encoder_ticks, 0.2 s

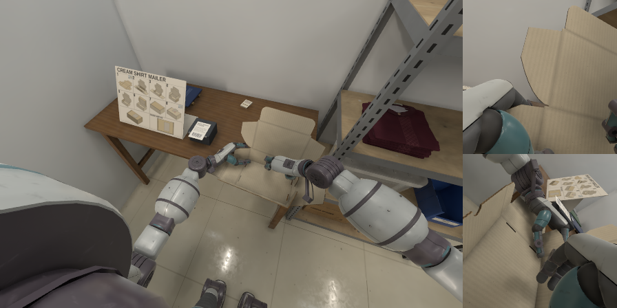R joints 40 43 -62 110 45 -42 -25, 566 -37 57, 37 2 -93, 21 97 10, 70, tips 21 13 153, 30 103 155, 6 103 155. L joints 6 12 -1 87 98 -41 -40, 618 120 18, 25 -84 -47, -90 -2 -44, 18, tips 29 -44 151, 30 -84 154, 6 -81 154. Torso joints 566. Base. Camera 100 25 757, 56 20 -80, 33 -94 0
2504,2538,1341,3304,2564,1575,1760,70,21,13,153,30,103,155,6,103,155,2115,2185,2036,3035,3159,1580,1596,18,29,-44,151,30,-84,154,6,-81,154,566,0,0,2048

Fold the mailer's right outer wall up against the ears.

2487,2525,1329,3290,2484,1590,1740,71,22,13,154,30,103,155,6,103,155,2116,2180,2037,3029,3163,1578,1582,26,21,-34,153,30,-82,154,6,-81,154,565,0,0,2048
